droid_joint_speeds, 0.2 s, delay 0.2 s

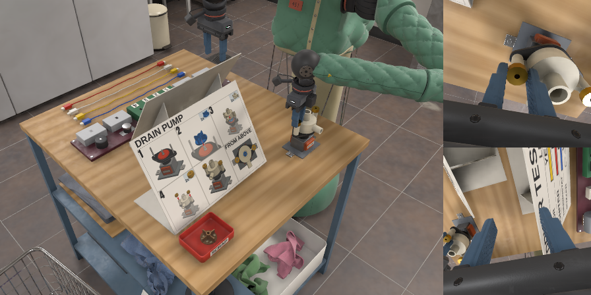R joints 117 31 -105 103 -68 85 -102, 734 -38 332, 0 0 -100, -18 -98 0, 55. L joints 76 55 -75 120 85 -97 -29, 665 242 141, 0 0 -100, -100 5 0, 25. Torso joints 696. Base. Camera 1681 645 948, -62 -43 -65, -57 82 0

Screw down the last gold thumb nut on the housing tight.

[0.00, 0.00, 0.00, 0.00, 0.00, 0.00, 0.00, 0.50, 0.04, 0.01, -0.05, 0.01, 0.01, 0.03, -2.06, 0.85, -0.004, 0.000, 0.000, 0.00]
